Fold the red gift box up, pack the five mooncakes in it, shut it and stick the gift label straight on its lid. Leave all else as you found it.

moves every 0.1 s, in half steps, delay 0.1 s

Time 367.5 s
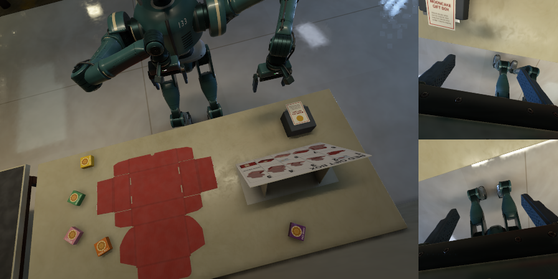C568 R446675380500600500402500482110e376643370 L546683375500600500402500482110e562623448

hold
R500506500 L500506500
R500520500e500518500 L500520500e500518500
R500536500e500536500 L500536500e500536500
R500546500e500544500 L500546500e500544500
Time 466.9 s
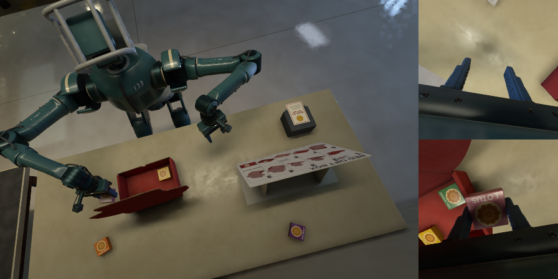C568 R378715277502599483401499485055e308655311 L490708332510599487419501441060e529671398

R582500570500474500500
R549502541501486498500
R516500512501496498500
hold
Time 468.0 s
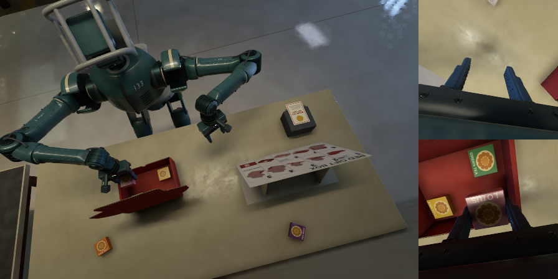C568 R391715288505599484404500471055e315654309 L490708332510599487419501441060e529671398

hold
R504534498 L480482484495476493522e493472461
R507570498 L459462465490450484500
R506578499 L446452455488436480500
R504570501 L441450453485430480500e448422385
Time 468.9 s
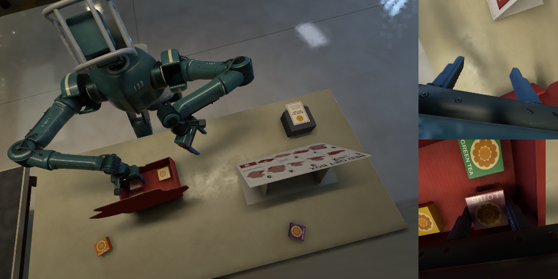C568 R393735288505599484404500471055e318663306 L473693319538592491474502404082e514646368

R500516500
R500504500500498500514
R500496500500498500507
R500488500500500500500
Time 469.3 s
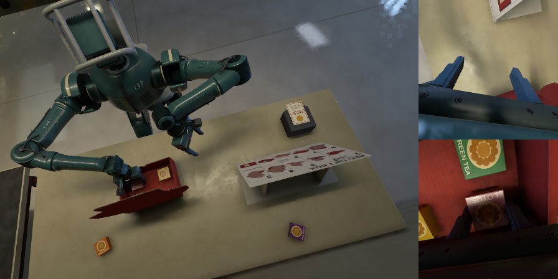C568 R393739288505599484405500470059e318665305 L472693318540591491478500402082e512644367

R499462502
R498430503
R495404503e488450516
R488394506500504500500e484446520
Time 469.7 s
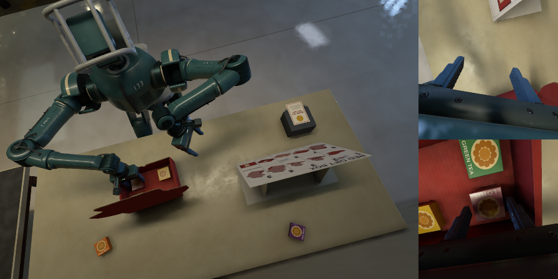C568 R392731289505599484405500470062e317661306 L472693318540591491478500403082e512644367

R452418513500514500500e454464529
R410454520500522500500e420482543
R386478524500528500500
R380492525502530501497
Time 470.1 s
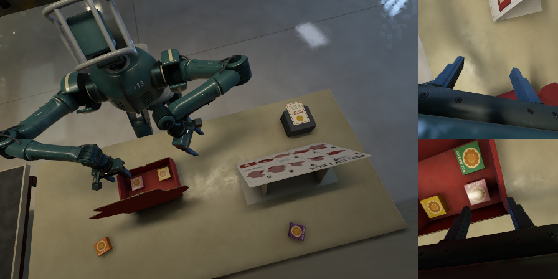C568 R382713291504598483402500480062e306653313 L472693318540591491478500403082e512644367

R377496523502530501507
R376494521502530501500
R373494524502530501500
R379494527502530501500
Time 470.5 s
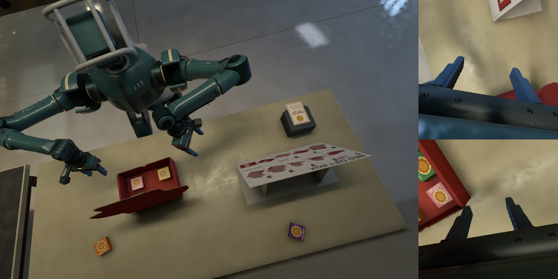C568 R351710297499598483400500505059e278661334 L472693318540591491478500403082e512644367

R393492525502528501500
R415490520500522503500
R450494511500512503500
hold
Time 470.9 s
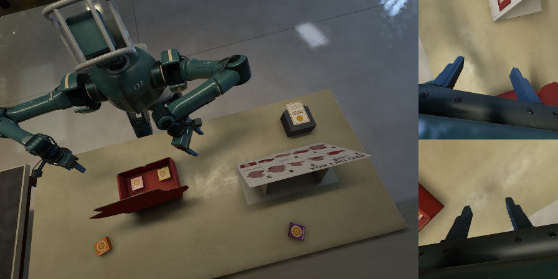C568 R332709301496599483402500522059e269668347 L472693318540591491478500403082e512644367

R498502499500502500500
hold
hold
R500500500
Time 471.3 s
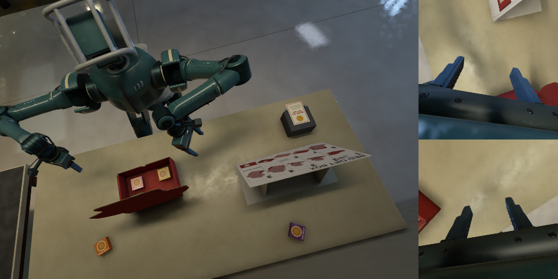C568 R330709302496599483403500524059e268669348 L472693318540591491478500403082e512644367

B499501500
B499502500
B498504499
B498506498
B497507498
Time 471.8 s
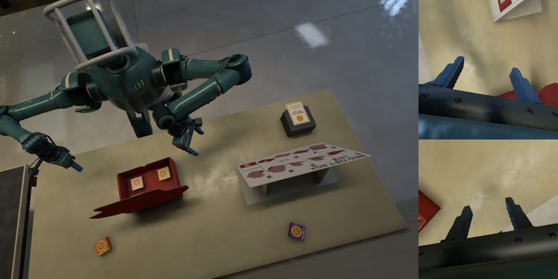C568 R330709303496599483403500524059e270669350 L473693319540591491477500403082e514644367

B497509498
B496510498
B495512498
B494513498
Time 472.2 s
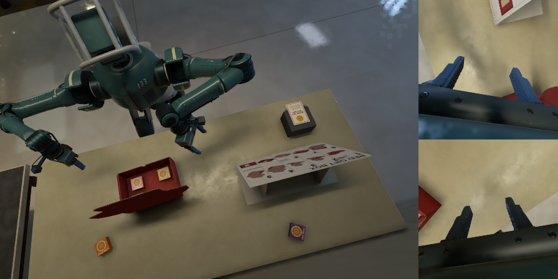C568 R333709305496599483403500525059e272669352 L476693321540591491477500403082e516644369

B494515497
B493516496
B493517496
B492518496
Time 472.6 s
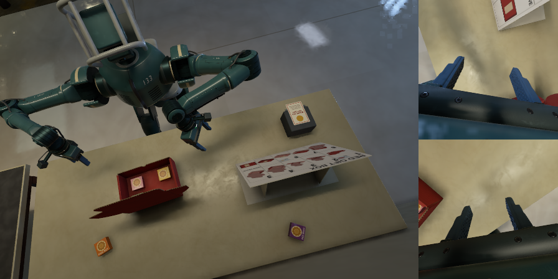C568 R339709310496599483403500526059e279669359 L482693324539591490476500403082e523644372

B492520496
B491522495
B490523495
B490525495
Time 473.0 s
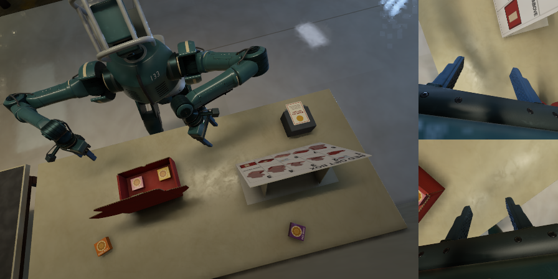C568 R346709316495599483404500527059e287669366 L489693329539591490474500403082e532644376

B490526495
B489526494
B488528494
B488529494
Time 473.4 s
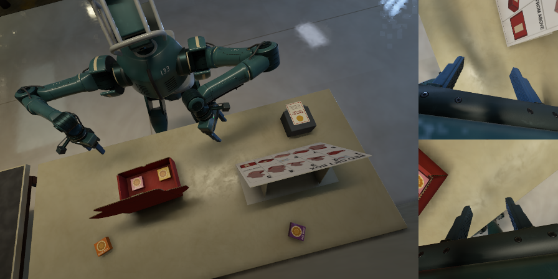C568 R354709323495599484404500528059e295669373 L497693333539591489473500404082e539644379

B488530493
B487531493
B486532493
B486533493
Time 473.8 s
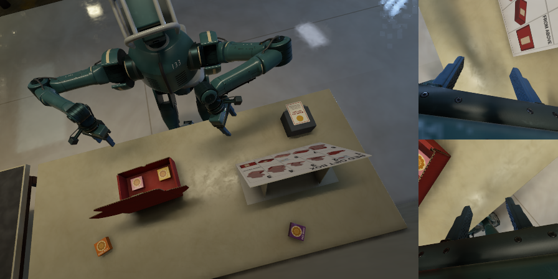C568 R364709332495599484405500530059e306669383 L508693339539591488471500404082e551644384

B486534493
B486535493
B485536492
B485536492
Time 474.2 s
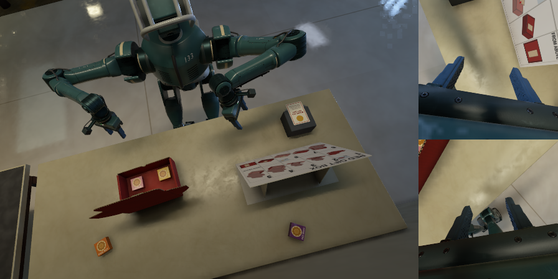C568 R378709343494599484406500533059e323669397 L522693346539591487469500405082e568644391

B485537492
B485537492
B484538492
B484539492
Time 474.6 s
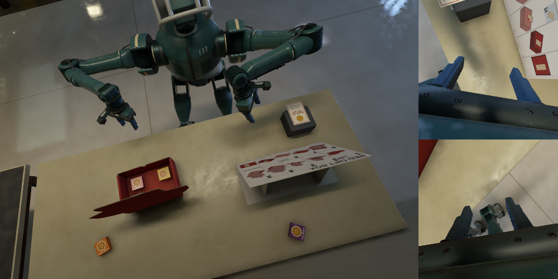C568 R392709353494599484406500535059e338669408 L535693353538591486466500406082e582644397

B484539492
B484539491
B484539491
B484540492
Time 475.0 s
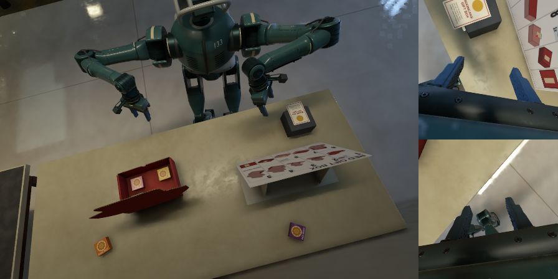C568 R404709362494599484407500537059e350669417 L548693359538591486464500407082e594644401

B483540492
B483540491
B483540491
B484540491
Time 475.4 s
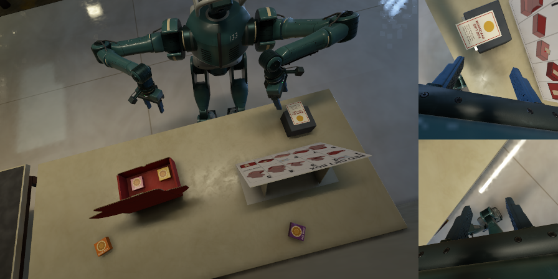C568 R419709373493599484408500540059e367669429 L563693365538591484462500408082e610644406

B484541491
B483541492
B483540492
B484539491
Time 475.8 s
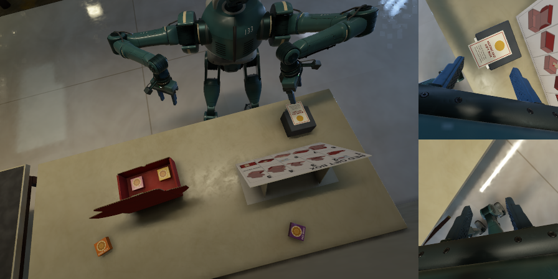C568 R435709383493599484409500542059e384669440 L578693371537591484459500409082e627644411

B484538491
B484539492
B484539492
B485538492
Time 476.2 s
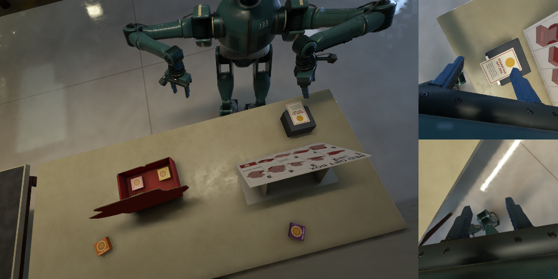C568 R450709392493599485410500545059e401669451 L593693377537591483457500410082e643644415

B485537492
B485536492
B485536492
B485536492
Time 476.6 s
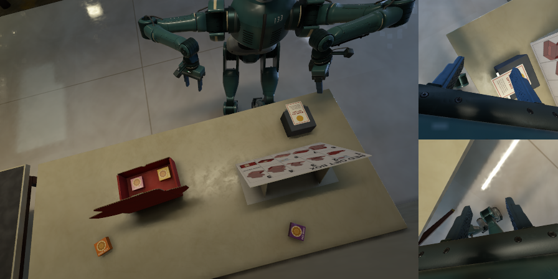C568 R465709400492599485412500547059e417669461 L608693382536591482455500411082e658644419

B485535493
B486534493
B487533493
B487532493
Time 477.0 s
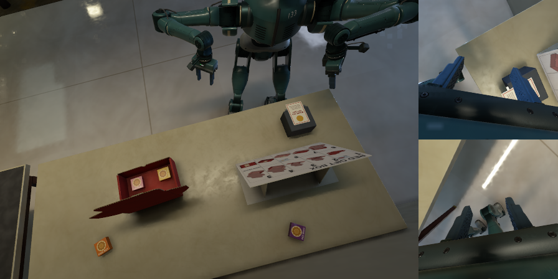C568 R479708408492598485413500549059e432669469 L621693386536591481453500412082e672644422

B487531493
B487530493
B488529494
B489527495
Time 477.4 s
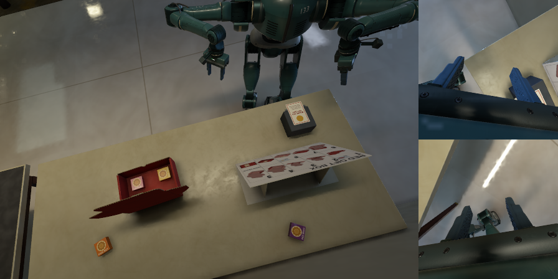C568 R493709415491599485414500551059e450669478 L635693390535591480450500413082e688644425

B489526495
B489525494
B490525494
B491523495
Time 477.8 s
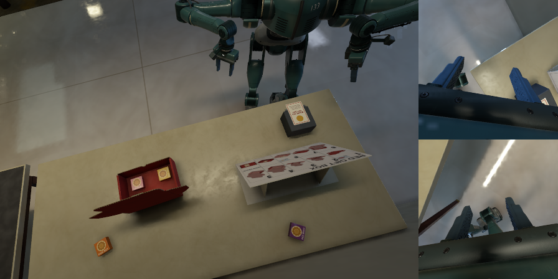C568 R503709420491599485415500552059e458669483 L644693393535591479449500414082e697644426

B491521496
B491520496
B492519496
B493517496
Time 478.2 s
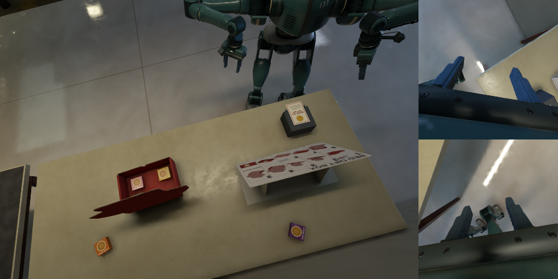C568 R512709424491599485415500553059e468669488 L652693395535591479448500415082e706644428

B494516496
B494514497
B494513498
B495511498
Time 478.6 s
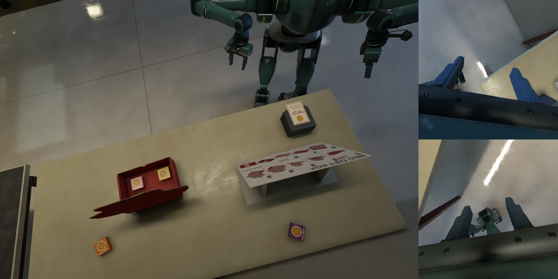C568 R519709427491599486416500554059e476669491 L659693396534591478447500415082e712644429

B496510498
B497508498
B497507498
B498505499
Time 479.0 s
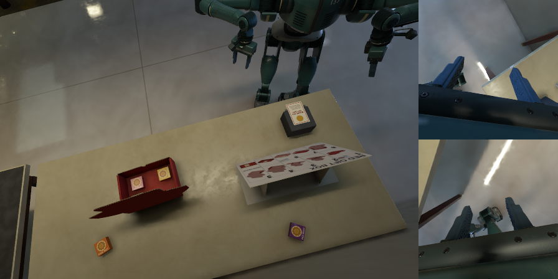C568 R523709429491599486416500555059e481669494 L663693397534591478446500416082e717644429

B499503499
hold
B500501499
B500502498
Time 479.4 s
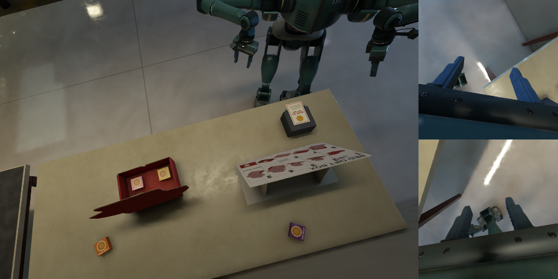C568 R524709429491599486417500555059e482669494 L664693397534591478446500416082e718644429

B499504496
B499506493
B499508490
B499509487
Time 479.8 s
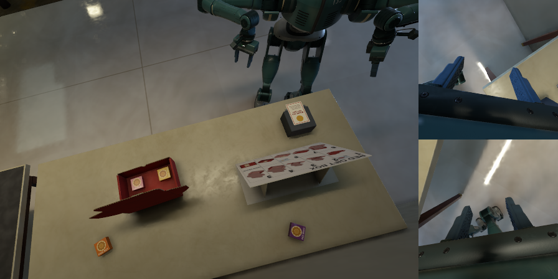C568 R525709431490599486417500556059e483669496 L664693397534591478445500416082e719644428

B499511484
B499514482
B499516479
B499517477
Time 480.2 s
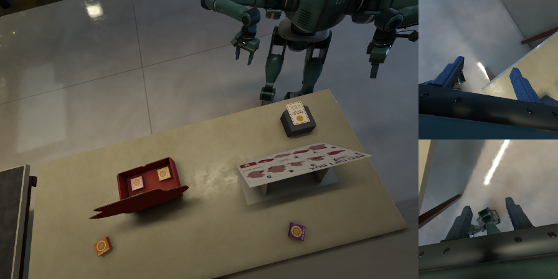C568 R526709435490599486420500560059e488669502 L664693394533591476441500419082e720644423

B499519475
B498520473
B498522470
B499524467
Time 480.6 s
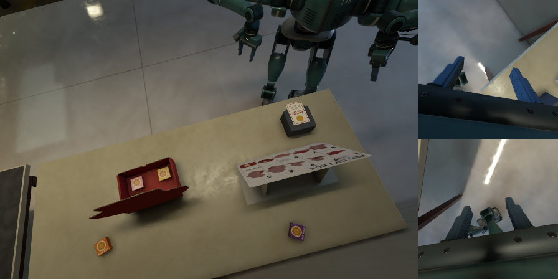C568 R530709441489599487425500566059e497669511 L664693390531591474435500424082e722644414

B499526465
B498527464
B498528462
B498530460
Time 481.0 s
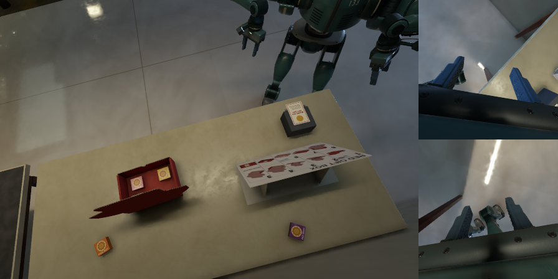C568 R536709451487599488433500575059e514669526 L663693384528591470426500432082e723644399

B498531459
B498532457
B498534454
B498534454
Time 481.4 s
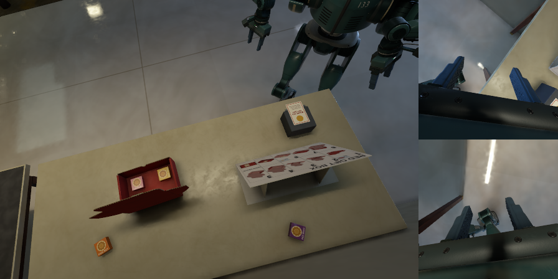C568 R543709459486599490442500582059e527669535 L661693378524591467419500441082e723644388

B498535452
B499536451
B498537450
B498538450
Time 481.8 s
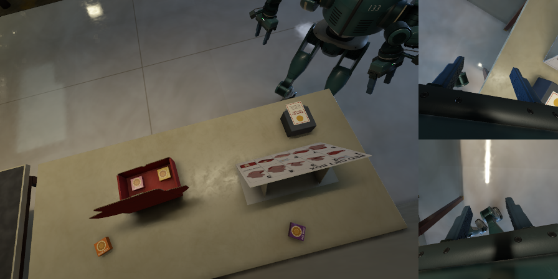C568 R552709469485598492455500589059e548669546 L658693371519591464411500454082e720644372

B498538449
B498539448
B498539448
B498540446
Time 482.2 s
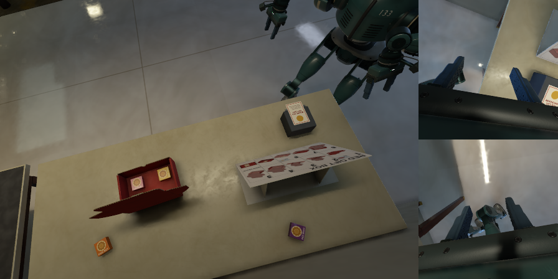C568 R565709477484599495470500595059e573669554 L653693364513591461405500468082e715644355

B498540447
B498540447
B498539447
B498540446
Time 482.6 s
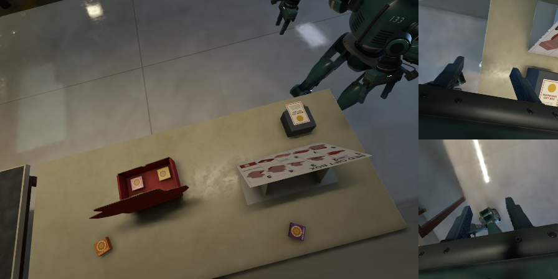C568 R579709484483598497486500599059e600669558 L648693358506591460401500485082e707644339

B499539447
B499539447
B498539448
B498539448
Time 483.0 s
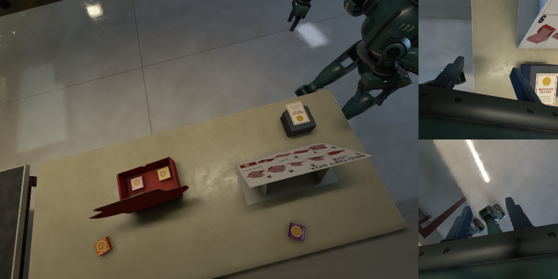C568 R594709488483599500503500600059e627669558 L640693352500591459400500501082e696644324

B498538449
B498537450
B498536451
B498536452
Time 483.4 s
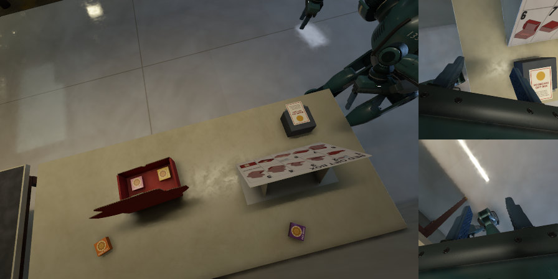C568 R611709490483599503521500598059e658669552 L632693348492591460402500519082e680644309

B498535453
B498534455
B498532456
B498530459
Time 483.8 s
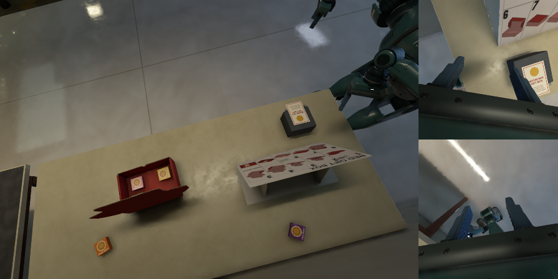C568 R624709489484599506534500594059e680669544 L625693346487591462406500533082e667644300

B498529460
B498529462
B499527464
B499526466
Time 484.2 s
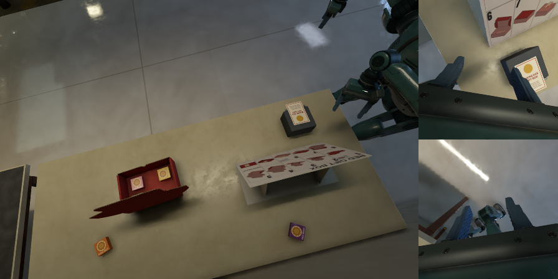C568 R634709488484599507544500590059e693669537 L620693345483591463410500543082e658644295

B498524468
B498522470
B498521472
B499519474
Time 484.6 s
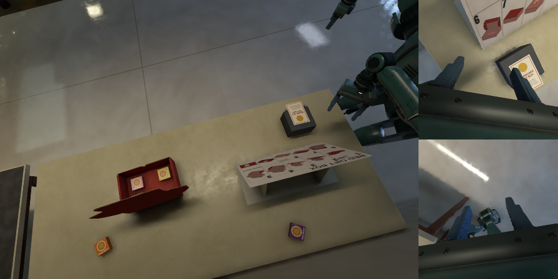C568 R643708485485598509553500585059e707669528 L614693344479591465415500552082e648644291

B499517477
B499515479
B499514481
B499512484
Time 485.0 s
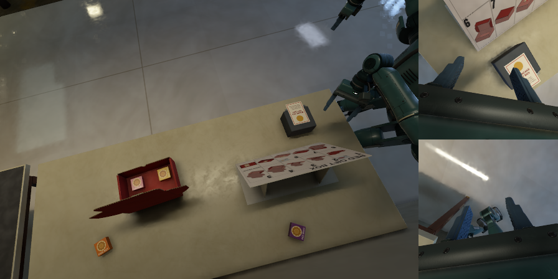C568 R650709482486599510559500580059e716669521 L610693344476591467419500558082e640644289

B499509488
B499507490
B499506492
B500504495
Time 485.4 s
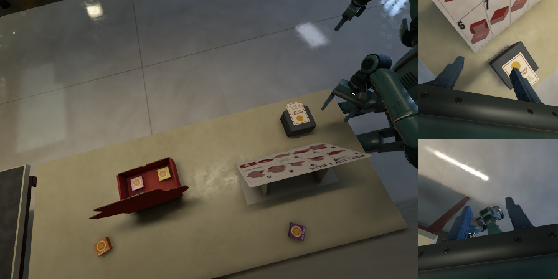C568 R653709481487599511563500578059e722669517 L608693344475591468421500561082e635644288

hold
hold
hold
hold
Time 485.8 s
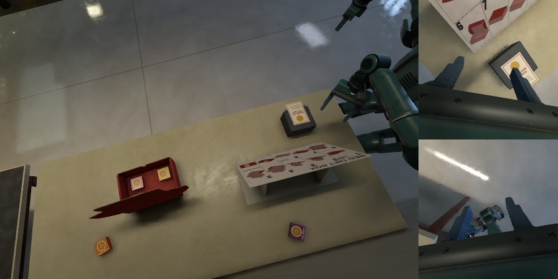C568 R654709480487599511563500577059e722669516 L608693344475591468422500562082e634644287

hold
L501468473499496502500e528476484
L504434444496490502500e559452468
L509418425495488503500e571454459
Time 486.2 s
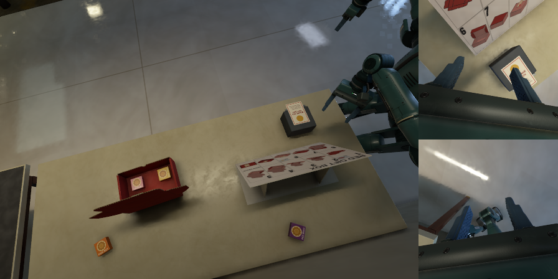C568 R654709480487599511563500577059e722669516 L608688340475591467420500560082e637642286

L507416414495486503500e563480453
L501420409496486502500e550500453
L492430404496486502500e556496458
L478450396499486502500e558498462
